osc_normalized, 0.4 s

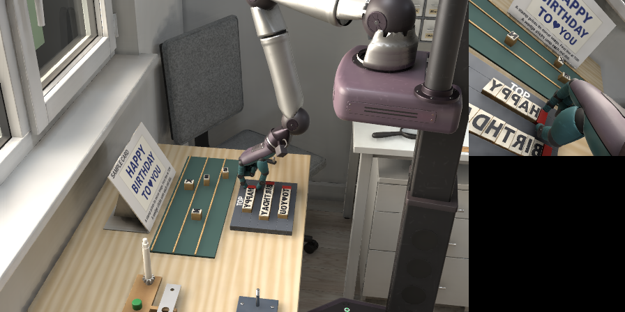R 380 -48 27, 0 0 -100, 99 13 0, 12, tips 15 28 124, 15 65 126, 6 44 70, -10 41 62, -21 39 56. Base. Camera 11 1352 986, 25 -82 -51, -96 -29 0

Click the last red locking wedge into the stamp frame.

[0.000, 0.000, 0.000, 0.000, 0.000, 0.000, 0.58, 0.000, -0.055, 0.007, -0.004, 0.069, 0.010, 0.000, 0.000, 0.000, 0.000, 0.000, 0.000, 0.000, 0.000, 0.000, 0.000, 0.000, 0.000]
